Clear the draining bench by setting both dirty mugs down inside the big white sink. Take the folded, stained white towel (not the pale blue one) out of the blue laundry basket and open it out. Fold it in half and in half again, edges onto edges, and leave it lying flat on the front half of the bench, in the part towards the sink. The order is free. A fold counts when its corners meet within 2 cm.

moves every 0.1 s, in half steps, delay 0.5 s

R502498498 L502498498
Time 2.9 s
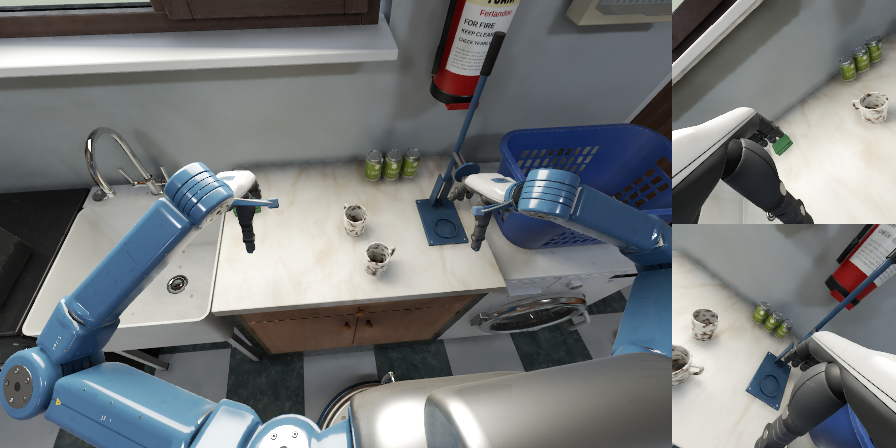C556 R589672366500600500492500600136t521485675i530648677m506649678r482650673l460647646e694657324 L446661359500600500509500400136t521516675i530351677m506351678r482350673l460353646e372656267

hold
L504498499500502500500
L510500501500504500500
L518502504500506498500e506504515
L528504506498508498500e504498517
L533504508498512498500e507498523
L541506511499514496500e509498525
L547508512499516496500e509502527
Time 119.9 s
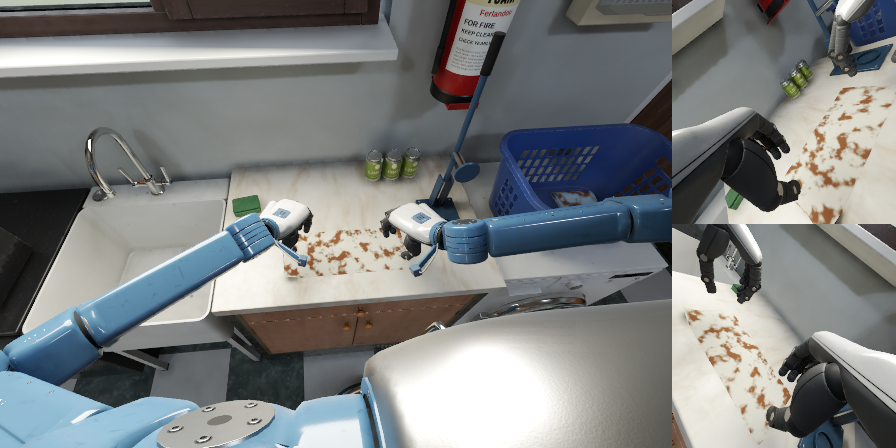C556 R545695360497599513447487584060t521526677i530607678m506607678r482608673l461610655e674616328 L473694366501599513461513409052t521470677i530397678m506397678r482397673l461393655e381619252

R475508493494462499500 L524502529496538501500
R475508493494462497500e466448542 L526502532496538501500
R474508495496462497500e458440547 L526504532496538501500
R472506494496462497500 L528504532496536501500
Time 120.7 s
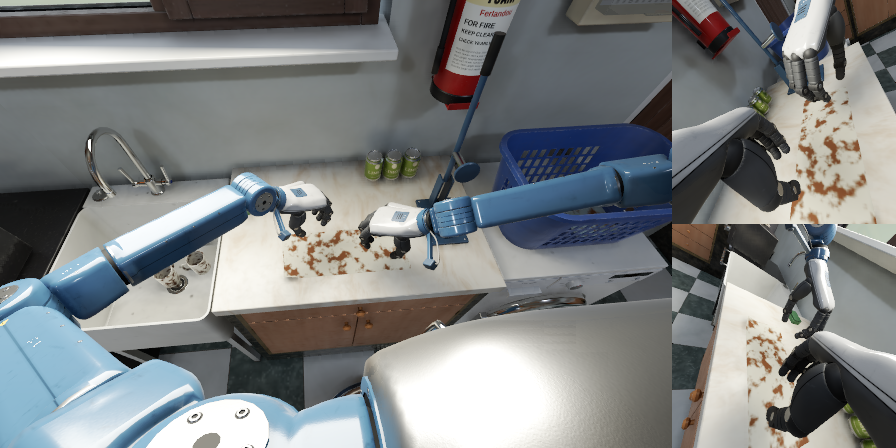C556 R534699358497600506410495544060t521526677i530607678m506607678r482608673l461611655e668601339 L482696378502600506419505442052t521470677i530397678m506396678r482397673l461393655e386614275

R471510492497464496500e362386551 L549510529496536503500e569520576
R471514494497472496500e360402540 L552510519498524502500e559518558
R466516496498482498500 L550510506500512502500
R465520491498488498500 L547510496500506502500
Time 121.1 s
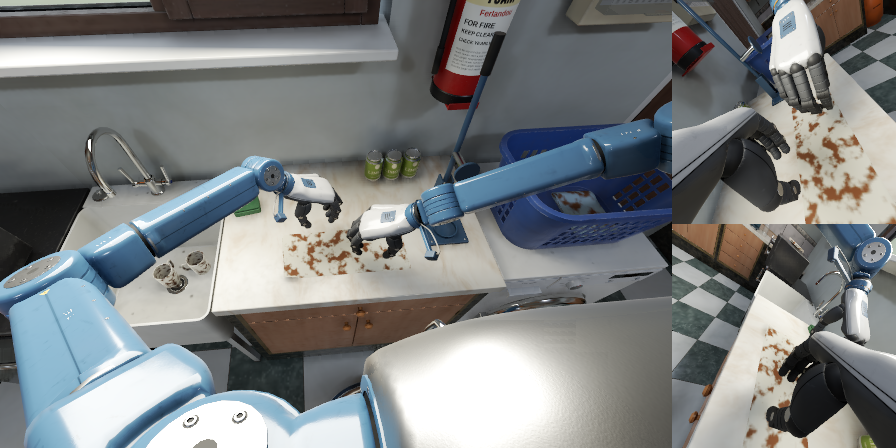C556 R528702357498600503402498519060t521526677i530607678m506607678r482608673l461611655e656587349 L487698385501600503406502466052t521470677i530397678m506396678r482397673l461393655e393616288

R463522489500488498500e333428510 L547508496502504502500
R458530495500492500500e354462503 L541506495
R457544492500496500500e399508499 L533504496
R471550490 L521504497500500500500
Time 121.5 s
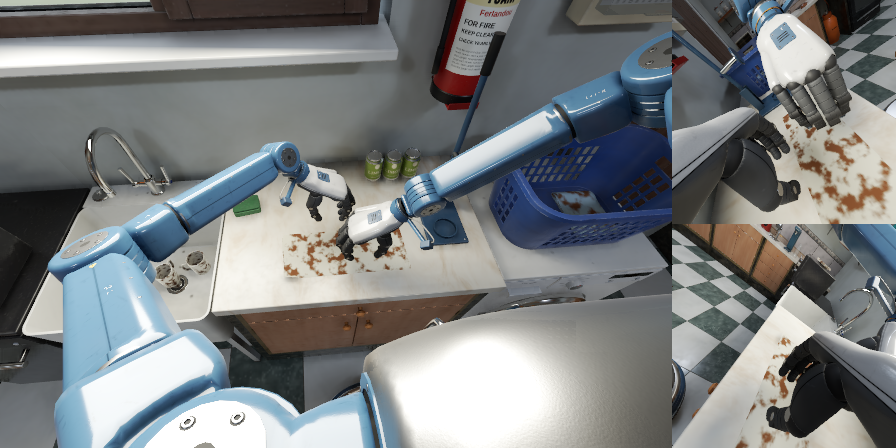C556 R523704357500600501400500498060t521526677i530607678m506607678r482608673l461611655e634569359 L495700390500600500401500486052t521470677i530397678m506396678r482397673l461393655e404619301

R485546494
R499540496
R501532494 L503496496
R503516496
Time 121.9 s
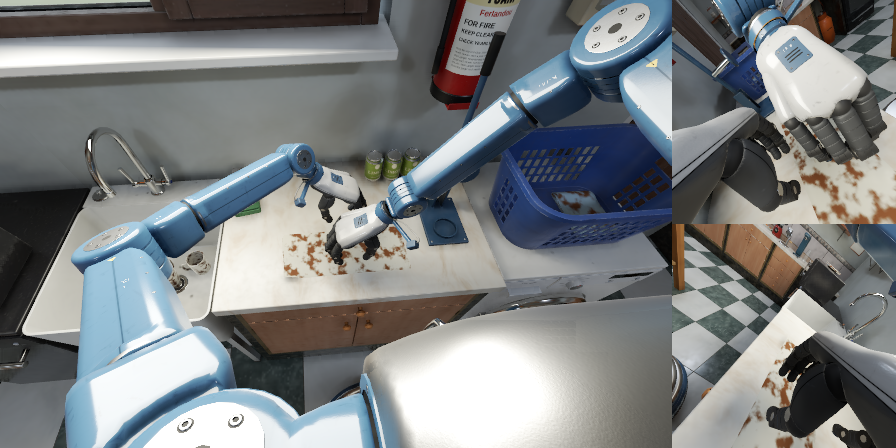C556 R514710357500600499401500490060t521526677i530607678m506607678r482608673l461611655e609559361 L505702390499600500401499489052t521470677i530397678m506396678r482397673l461393655e410621305

hold
hold
hold
hold
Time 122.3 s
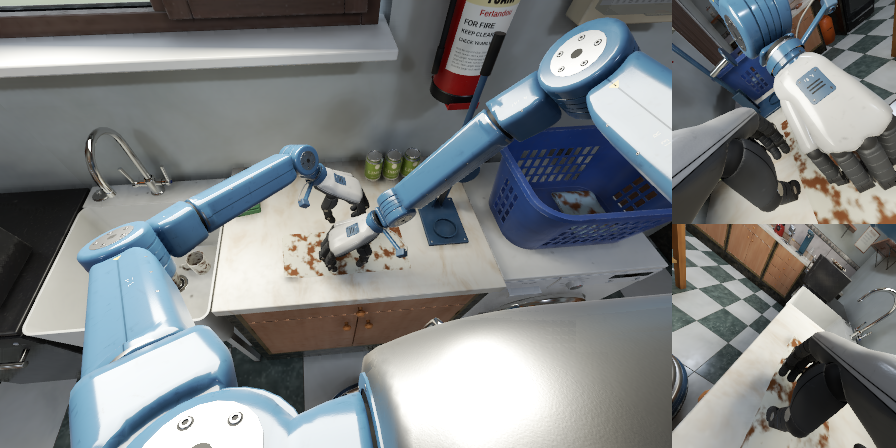C556 R510720356501600499401501489060t521526677i530607678m506607678r482608673l461611655e601567361 L506703390499600500401499489052t521470677i530397678m506396678r482397673l461393655e411621306

hold
hold
R503498494 L504498497
hold
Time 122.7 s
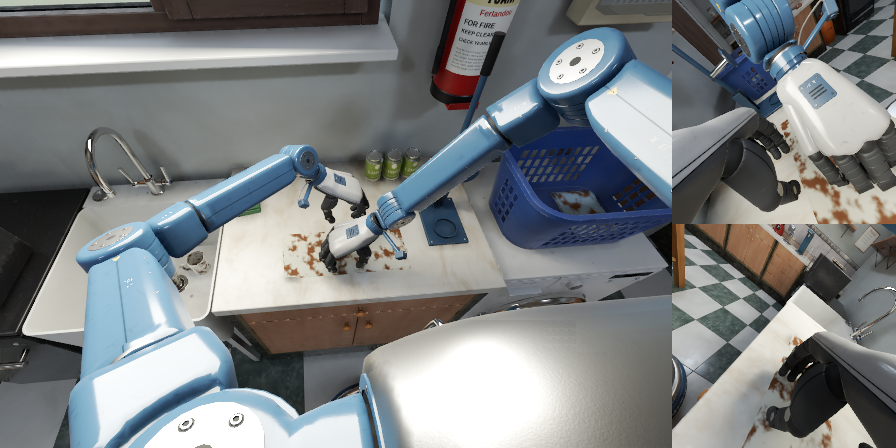C556 R510721356501600499401501489060t521526677i530607678m506607678r482608673l461611655e602570361 L506703390499600500401499489052t521470677i530397678m506396678r482397673l461393655e411621305

hold
hold
hold
R503502494
R503504494
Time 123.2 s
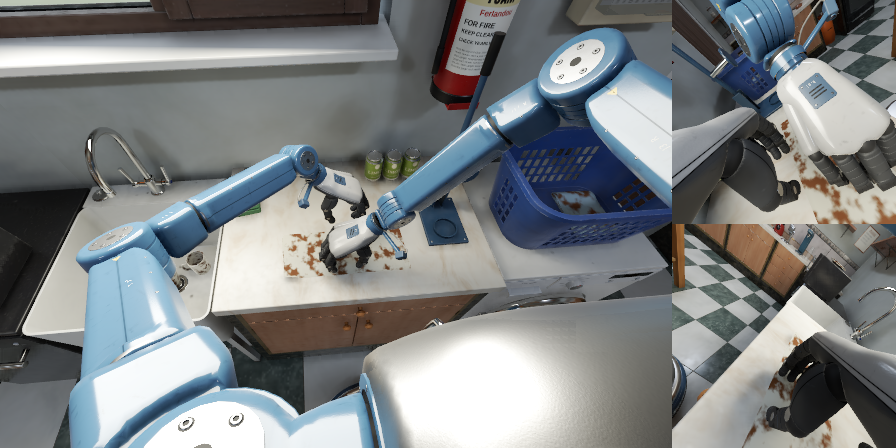C556 R510721356501600499401501489060t521526677i530607678m506607678r482608673l461611655e603571361 L506703390499600500401499489052t521470677i530397678m506396678r482397673l461393655e411621305

R503506494
R503506496
R503508496
R503508496
R503508494
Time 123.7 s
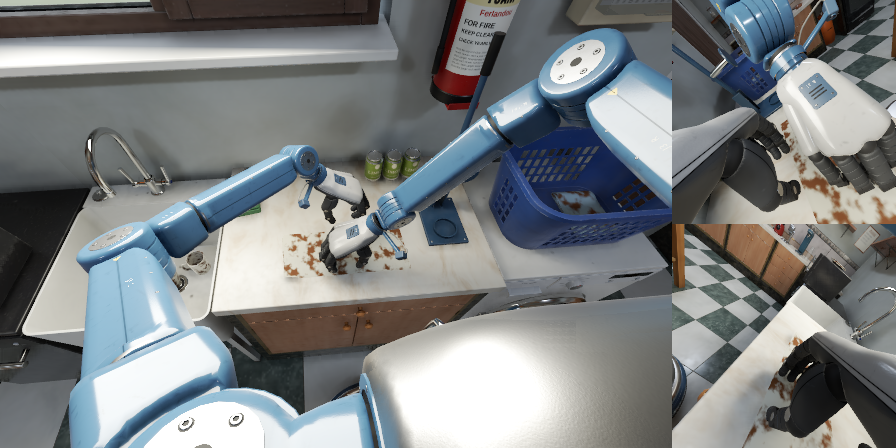C556 R510721356501600499401501489060t521526677i530607678m506607678r482608673l461611655e603571361 L506703390499600500401499489052t521470677i530397678m506396678r482397673l461393655e411622305

Rt500503500i500498500m500499500r500498500
Rt500506500i500495500m500495500r500494500l500496500
hold
R504506497t500505500i500495500m500496500r500494500l500496500
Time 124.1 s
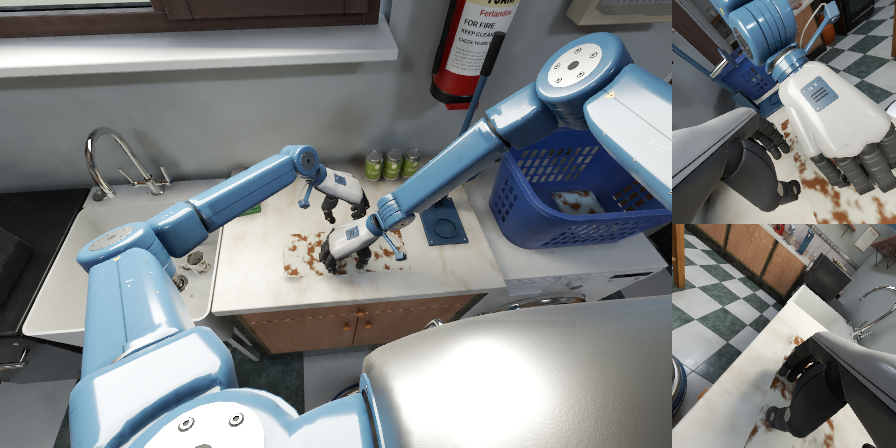C556 R510723356501600499401500489060t521526677i530607678m506607678r482608673l461611655e603572361 L506703390499600500401499489052t521470677i530397678m506396678r482397673l461393655e411622305

Rt500504500i500495500m500496500r500494500l500496500
Rt500504500m500496500r500494500l500496500
Rt500504500i500496500m500496500r500494500l500496500
Rt500504500i500496500m500496500r500494500l500495500
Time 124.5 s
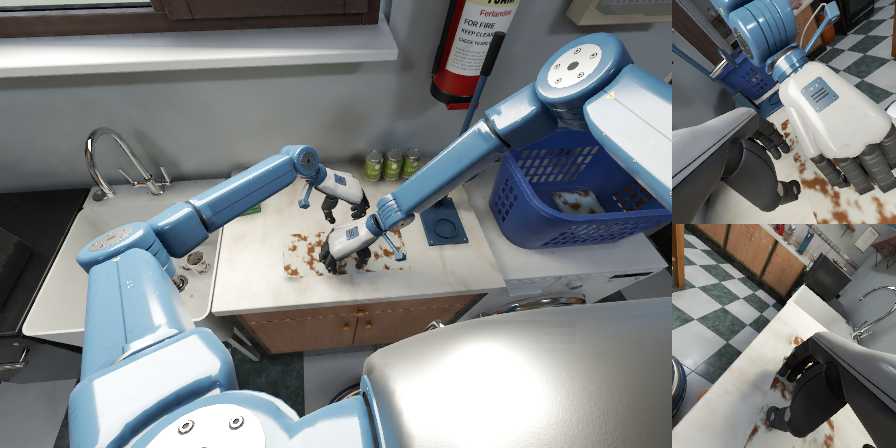C556 R510723356500600499401500489057t521527677i530605678m506605678r482605673l460609655e602572361 L506703390499600500401499489052t521470677i530397678m506396678r482397673l461393655e411622305

Rt500505500i500496500m500496500r500494500l500495500
R505508495t500505500i500496500m500496500r500494500l501494500
Rt500506500i500496500m500495500r500494500l501494500
R505506495t500506499i500496500m500495500r500494500l500494500
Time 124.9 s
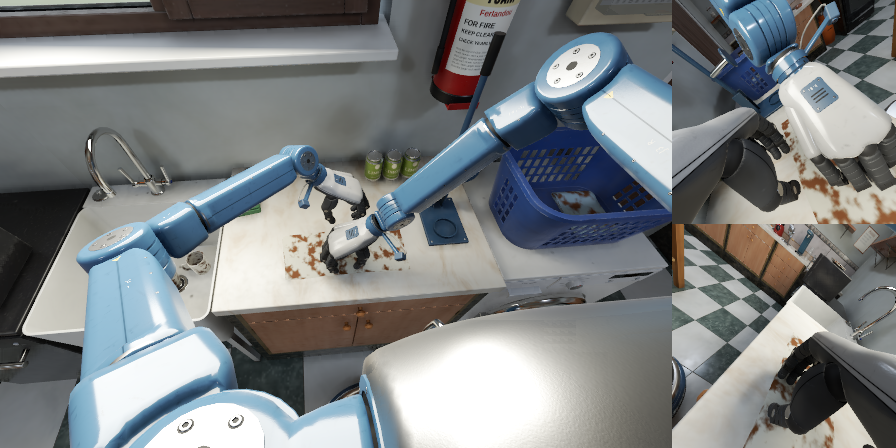C556 R510723356500600499401500489046t521532677i530600678m506599678r482597673l460604655e602572361 L506703390499600500401499489052t521470677i530397678m506396678r482397673l461393655e411622305

Rt500507499i500496500m500495500r500494500l500494500
Rt500506500i500496500m500495500r500494500l500494500
Ri500496500m500496500r500494500l500494500
Rt500504500i500496500m500496500r500494500l500494500
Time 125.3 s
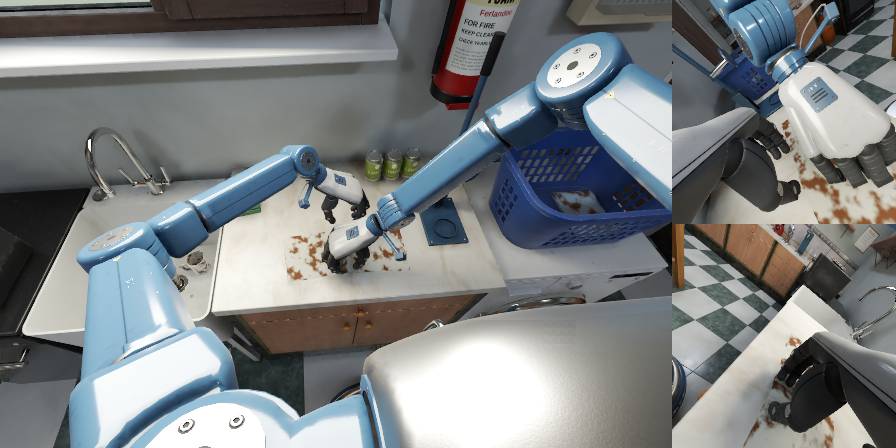C556 R510723356500600499401500489040t521535677i530596678m506595678r482590673l460598655e602572361 L506703390499600500401499489052t521470677i530397678m506396678r482397673l461393655e411622305

R505508495t500506500i500496500m500495500r500494500l500494500
Rt500506500i500496500r500494499l500494500
R505508495500500500500t500506500i500496500m500495500r500495499l500494500
R504506497t500506500i500495500m500495500l500494499
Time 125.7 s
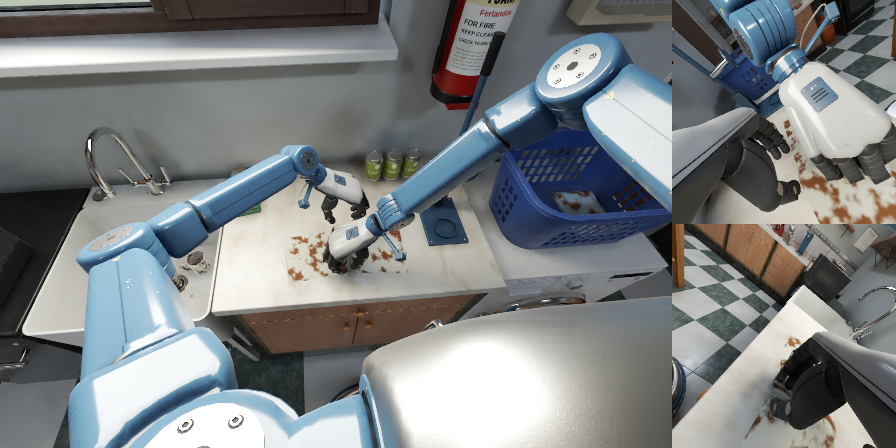C556 R510723356500600499401500489026t521542676i529591678m506588678r482581673l461589655e602572361 L506703390499600500401499489052t521470677i530397678m506396678r482397673l461393655e411622305

Rt500507499i500495500m500495500l500494499
Rt500507499i500495500m500495500
Rt500507500i500495500m500495500
R505508495t500504500i500495500m500495500
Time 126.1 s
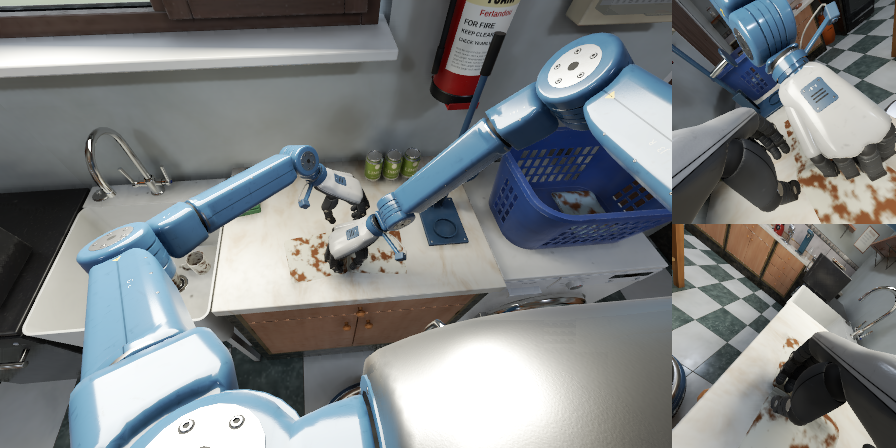C556 R510723356500600499401500489017t521546677i529586678m506582678r482573673l461581656e602572361 L506703390499600500401499489052t521470677i530397678m506396678r482397673l461393655e411622305

Rt501502499i500494499m500497499r500499500
R505508495i500493499m500499499
Rt501505499i500496499m500498499
Rt502519495i500492497m500495498
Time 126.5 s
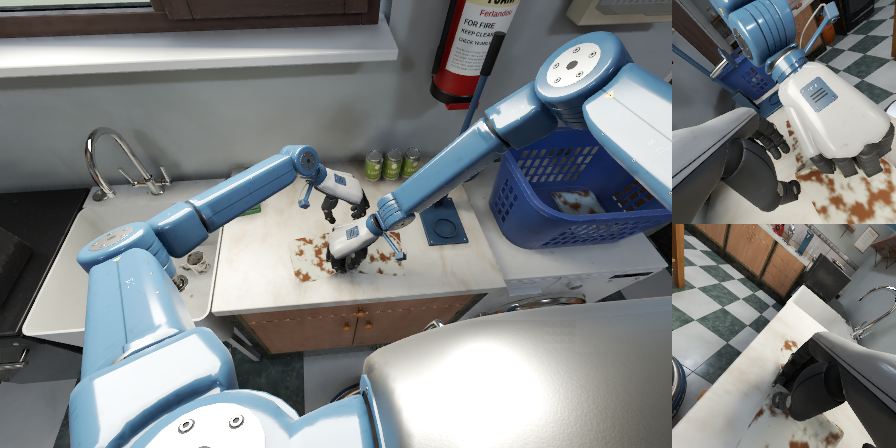C556 R510723356500600499401500489006t521551677i529581678m506577678r482571672l461574655e602572361 L506703390499600500401499489052t521470677i530397678m506396678r482397673l461393655e411622305

Rt504533488i499486494m501491496
R505506495t505543481i498479490m501488494
Ri498480491
Rt505541482
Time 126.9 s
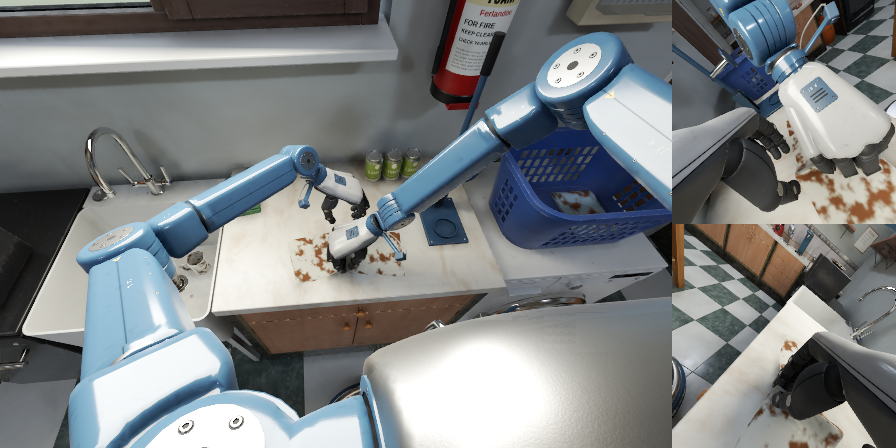C556 R510722356500600499401500489004t521551677i530577679m505574678r482571673l461573655e602572361 L506703390499600500401499489052t521470677i530397678m506396678r482397673l461393655e411622305

hold
hold
R503498494i499479491
R503492492
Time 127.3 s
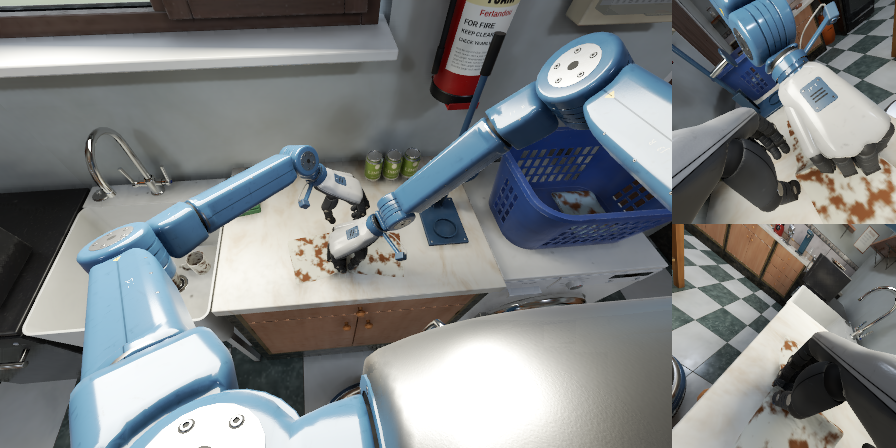C556 R510723356500600499401500489001t521553677i530576678m506574678r482571673l461573655e602572361 L506703390499600500401499489052t521470677i530397678m506396678r482397673l461393655e411622305

R503480492
R503468490502500500500t505541482
R503468490
R503478490
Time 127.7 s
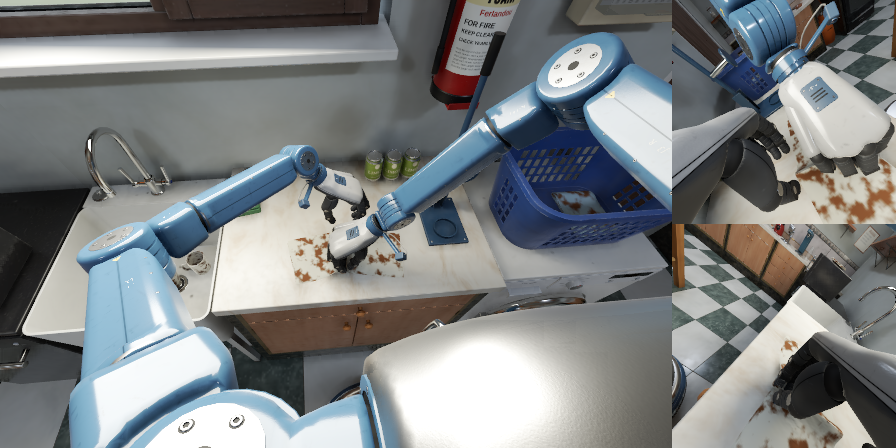C556 R510723356500600499401500489000t521554677i529577678m505574678r482571673l461573655e603572361 L506703390499600500401499489052t521470677i530397678m506396678r482397673l461393655e411622305

R503488492
hold
L500498498
hold
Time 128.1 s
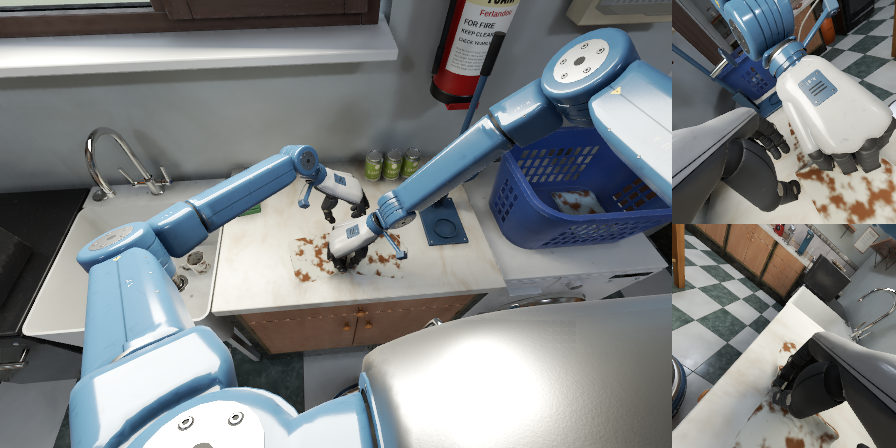C556 R510720356500600499401500489000t521554677i531576678m505574678r482571673l461573655e606571361 L506703390499600500401499489052t521470677i530397678m506396678r482397673l461393655e411622305

hold
hold
R503494494500502500500 L505508493500502500500t500501500r500499500
R503488496 L506522489t500502500i500498500m500498500r500497500l500498500
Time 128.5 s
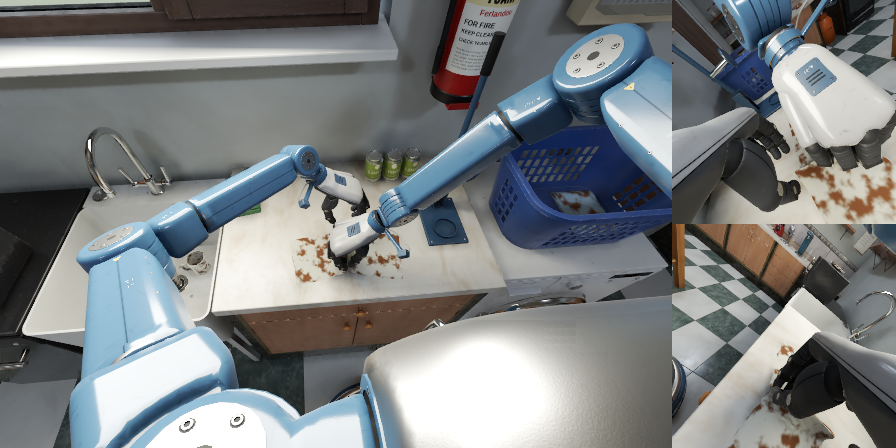C556 R510716355500600500401500489000t521554677i531576678m505574678r482571673l461573655e608569361 L506703390499600500401499489052t521470677i530397678m506396678r482397673l461393655e411622305

R503486496500504500500 L509540481500502500500
R503486496 L509550479502502500500
L509554481
L506550487500502500500
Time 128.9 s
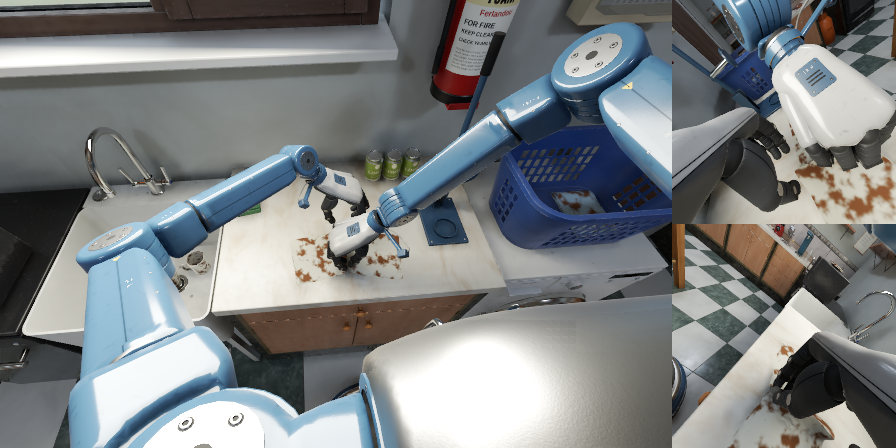C556 R510716355500600500401500489000t521554677i531576678m505574678r482571673l461573655e607569361 L506703390499600500401499489052t521470677i530397678m506396678r482397673l461393655e411622305

L503540492e518516504
L501530496e515510506
L500516498
hold
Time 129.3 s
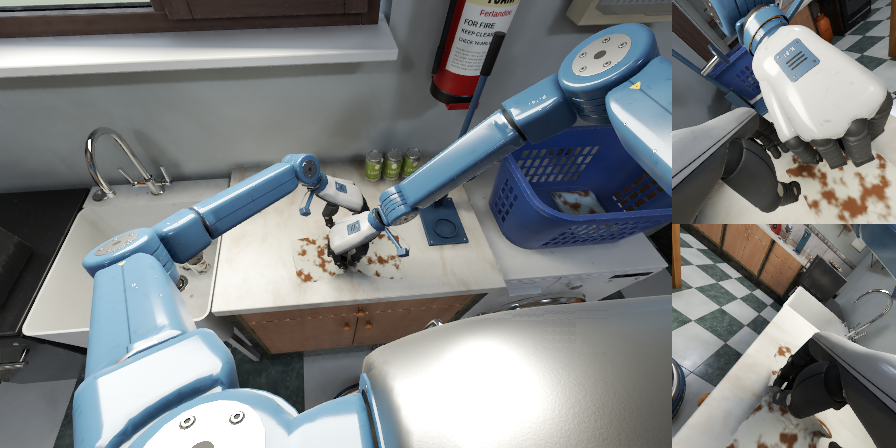C556 R510714355501600500400501491000t521554677i531576678m505574678r482571673l461573655e610569361 L507710387499600500400499490056t521472677i530395678m506395678r482394673l461392655e412625304

hold
Lt500498500i500502500m500503500r501502500l500502500
Lt500495500i500505500m500506500r501505500l500505500
Li500505500r500505500l500505500
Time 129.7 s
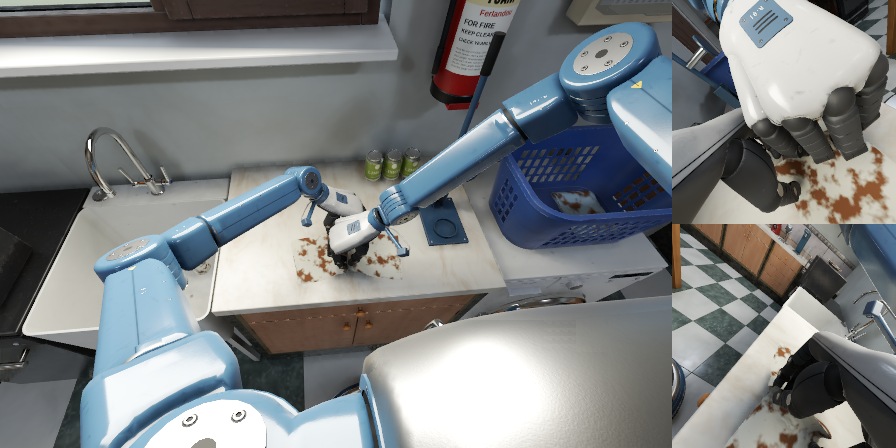C556 R510714355501600500400501491000t521554677i531576678m505574678r482571673l461573655e610569361 L508719386499600499400499491056t521472677i530395678m506395678r482394673l461391655e414628303

Lt500496500i500505500m500506500r500505500l500505500
Lt500496500i500505500m500506500r500505500l500505500
Lt500496500i500505500m500506500r500505500l500505500
Lt500496500i500505500m500506500r500505500l500505500
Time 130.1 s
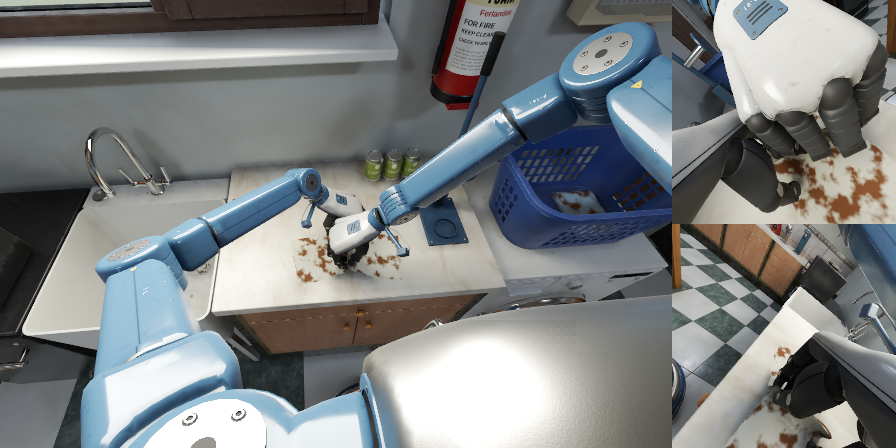C556 R510714355501600500400501491000t521554677i531576678m505574678r482571673l461573655e610569361 L508720385499600500400499491056t521472677i530395678m506395678r482394673l461392655e414629303

Lt500496500i500505500m500506500r500505500l500505500
Lt500496500i500505500m500506499r500505500l500505500
Lt500496500i500505500m500506499r500505500l500505500
Lt500495500i500505500m500506500r500505500l500505500
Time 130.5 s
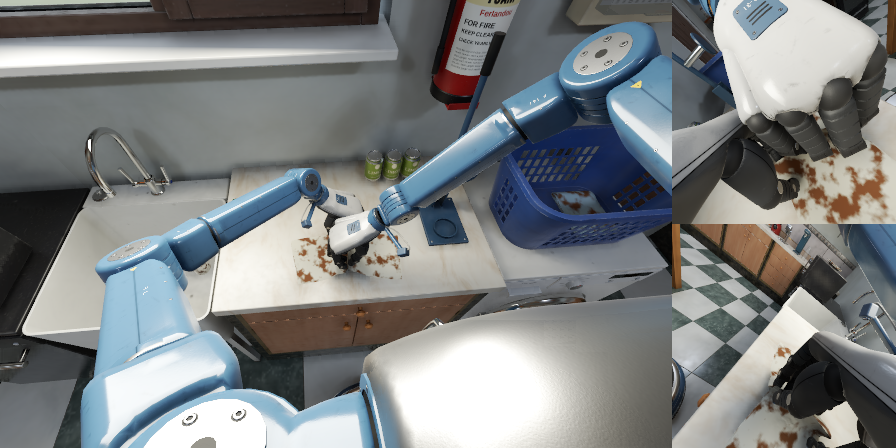C556 R510714355501600500400501491000t521554677i531576678m505574678r482571673l461573655e610569361 L508720386499600500400499491042t521466677i530402678m506404678r482401673l461399655e414629303

Lt500495500i500505500r500505500l500505500
Lt500495500i500505500m500505500r500505500l500505500
Lt500495500i500506500m500506500r500505500l500505500
Lt500495500i500506500m500506500r500505500l500505500
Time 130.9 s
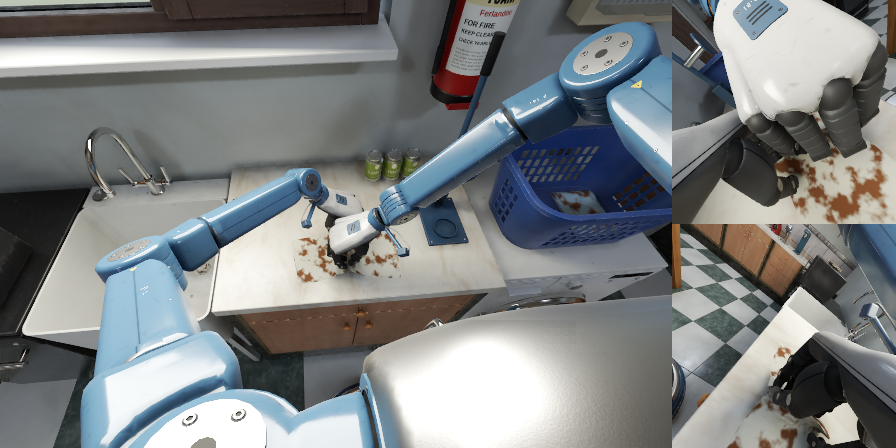C556 R510714355501600500400501491000t521554677i531576678m505574678r482571673l461573655e610569361 L508720385499600500400499491030t521461677i530409678m506411678r482408673l461406655e414629303

Lt500495500i500506500m500506500r500505500l500505500
Lt500494500i500506500m500506500r500505500l500505500
Lt500493499i500507499m500506499r500505500l500505500
Lt500492499i500507499m500506499r500505500l500505500
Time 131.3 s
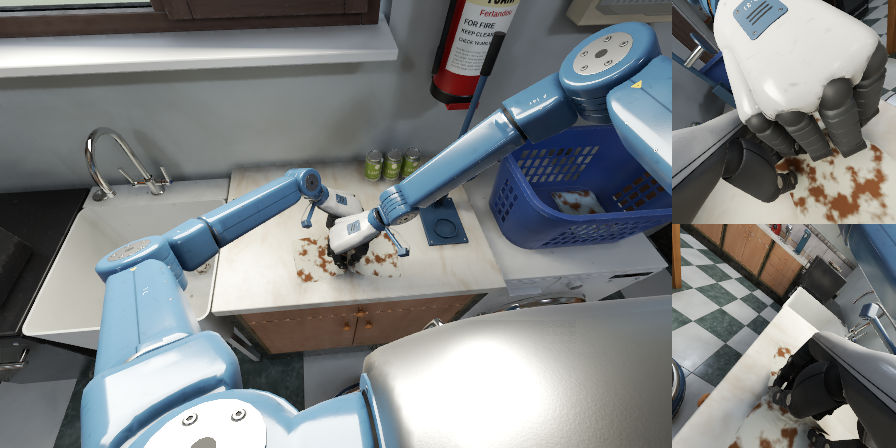C556 R510714355501600500400501491000t521554677i531576678m505574678r482571673l461573655e610569361 L508720386499600500400499491018t521455677i530415678m506418678r482414673l461412655e414629303

Lt500497499i500507499r500505500l500505500
Lt501489497i499506498m500504498r500506500l500505500
Lt502473491i498513495m501508496
Lt504459484i498520491m501512494
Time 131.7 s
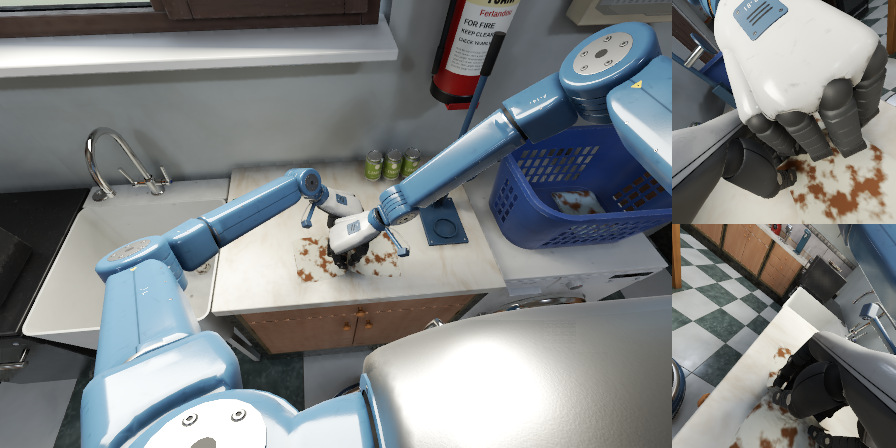C556 R510714355501600500400501491000t521554677i531576678m505574678r482571673l461573655e610569361 L508720386499600500400499491007t521451677i530422679m506424679r482421673l461419655e414629303

Lt505457481i498522490m501513493
hold
Lt504457481i496522490
hold
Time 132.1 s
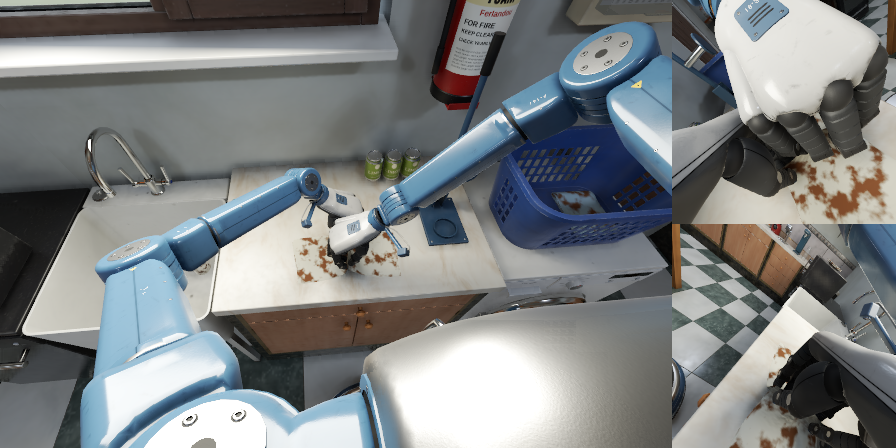C556 R510714355501600500400501491000t521554677i531576678m505574678r482571673l461573655e610569361 L508720386499600500400499491003t521451678i530426679m505427679r482428673l461425655e414629303

hold
R505486495 L506486497m502514493
R509472495 L510470497
R517448496 L516440500
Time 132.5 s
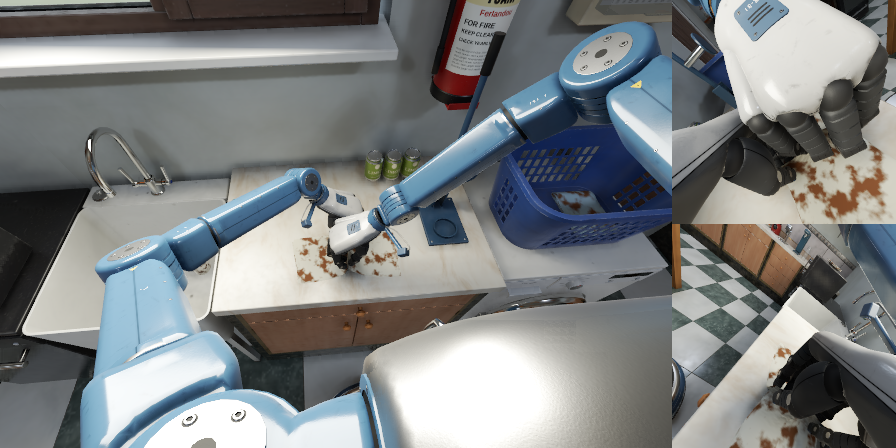C556 R510714355501600500400501491000t521554677i531576678m505574678r482571673l461573655e610569361 L508720386499600500400499491001t521448677i532426679m505427679r482430673l461427655e414629303

R523432495 L520416501
R527416495 L526398503
R527412493 L526394499e495460526
R527412493 L528392502e496458528
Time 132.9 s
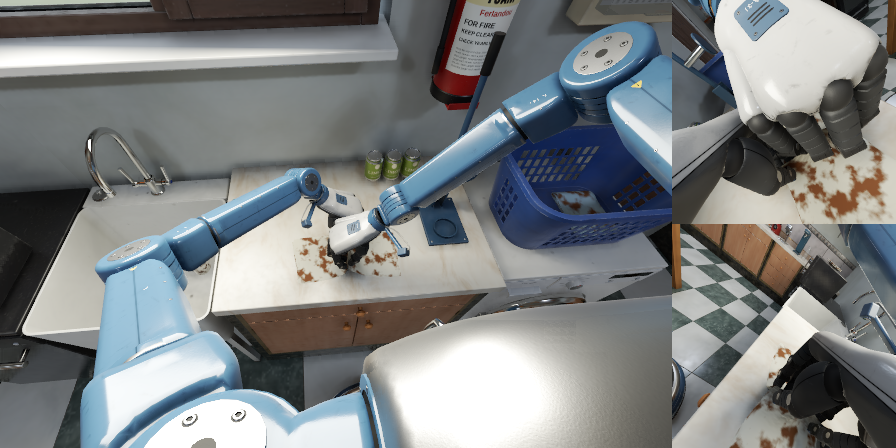C556 R510713355501600500400501491000t521554677i531576678m505574678r482571673l461573655e610568361 L508719385499600499400499491001t522448677i532426679m505427679r482430673l461427655e414628303

R525414493 L526394501e500460528
R525420495e463384475 L524404499e503468525
R523426495 L522412499e505470523
R521440495e485426478 L518430500e506478519
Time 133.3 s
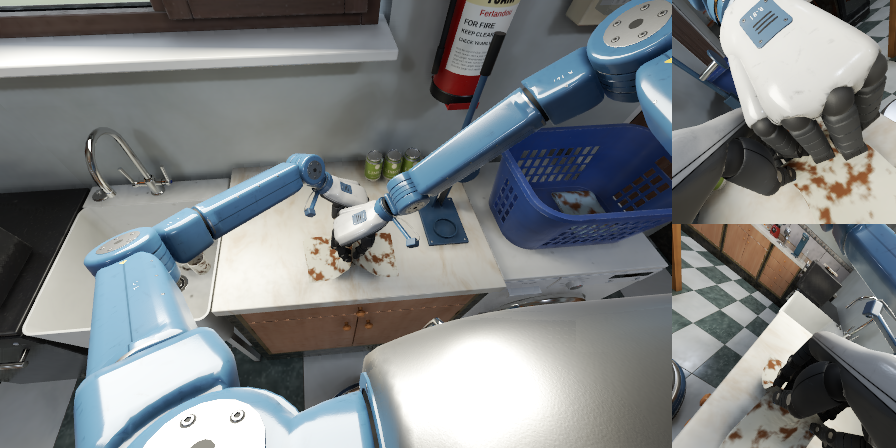C556 R514701355500600500400500491000t521554677i531576678m505574678r482571673l461573655e615557361 L511705386499600500400499491001t522448677i532426679m505427679r482430673l461427655e412623305

R516452498e490446483 L514450500e508484517
R513478496e485472490 L508472499
Re484486496 L506488499500500498500
hold
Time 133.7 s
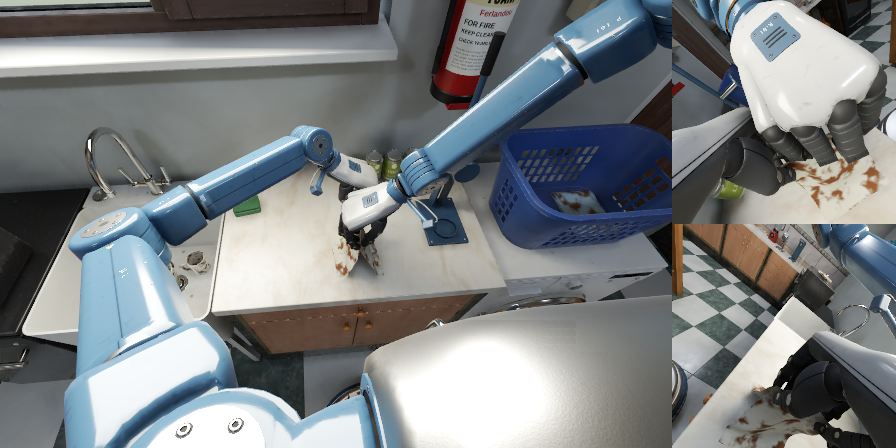C556 R518685356500600501400500491000t521554677i531576678m505574678r482571673l461573655e615536357 L516686386499600500400499491001t522448677i532426679m505427679r482430673l461427655e410615309

hold
R500498498
hold
hold
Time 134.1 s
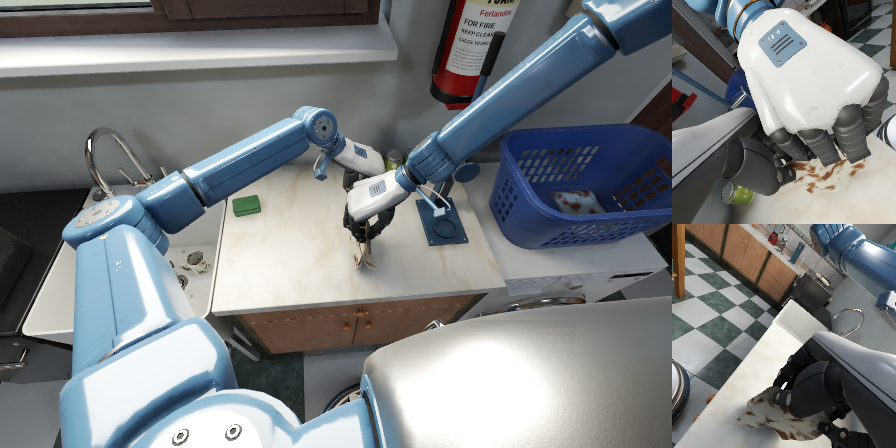C556 R521674355500600500400500491000t521554677i531576678m505574678r482571673l461573655e616525354 L519674386499600500400499491001t522448677i532426679m505427679r482430673l461427655e410611312

R502496498
hold
hold
hold
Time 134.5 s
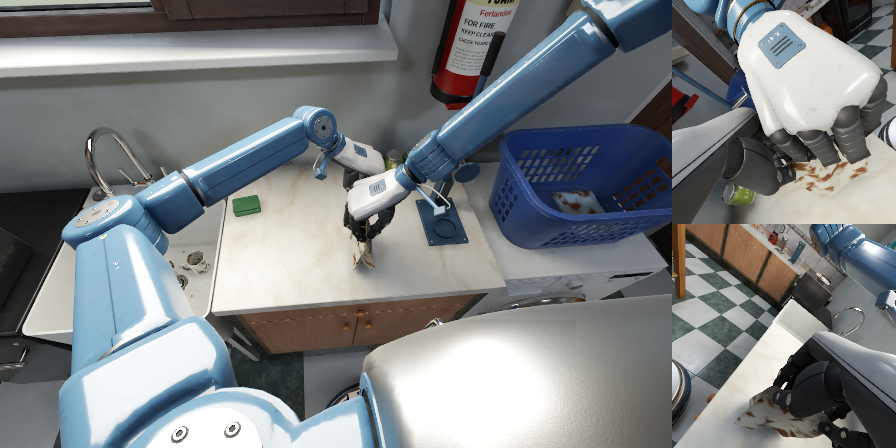C556 R521674356500600500400500491000t521554677i531576678m505574678r482571673l461573655e615524354 L519673387500600500400500491001t522448677i532426679m505427679r482430673l461427655e410611311

hold
R502498498
hold
hold
